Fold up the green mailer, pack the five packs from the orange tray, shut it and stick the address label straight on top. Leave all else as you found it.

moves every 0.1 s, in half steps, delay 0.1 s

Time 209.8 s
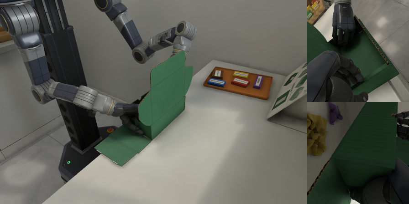C535 R489636400556565449567500574000t514538624i520551624m504551626r488552622l472551610e384618447 L518619450506600499561497579024t515473624i521437624m505432625r488432622l473430609e488605514

L502510505t500521500i500463500m500484500r500482500l500480500
L499500502t500526500i500456497m500478500r500476500l500480498
L496486498t500524500i500463494m500477501r500478501l500481494
L494474498t500518499i500489499m500478499r500478500l499485493
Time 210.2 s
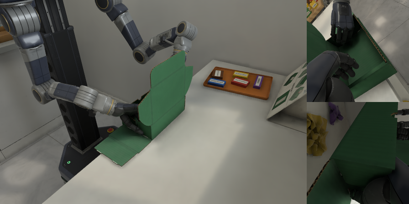C535 R489636400556565449567500574000t514538625i520551624m504551626r488552622l472550610e384618447 L519619451506600501561495579076t515496625i521398623m504412626r487411622l473408608e488605514

L492476494501498498500t500512498i500503502m500486499r500486499
L491480492i500506503l499494497
L489482489500498496500i500503501l500496498
L488482488500496496500
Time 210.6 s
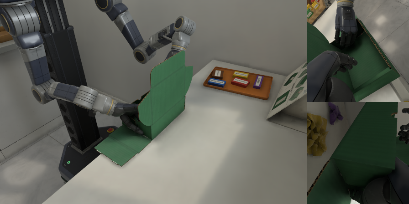C535 R489636400556565449567500574000t514538625i520551624m504551626r488552622l472550610e384618447 L517613449509600501560494580096t515512623i521394624m504394625r487393621l472397603e489604512

L487484490501496498500l500498499
L492490494
hold
L498500499
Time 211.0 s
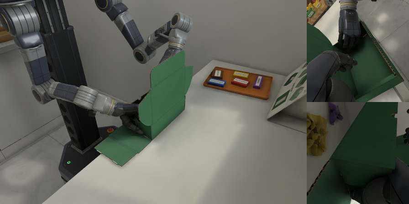C535 R489636400556565449567500574000t514538625i520551624m504551626r488552622l472550610e384618447 L515611448509600502558493581096t515512623i521394624m504394625r487393621l472396602e489604511

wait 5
L500540500
L499582502
L499596502
L500588500
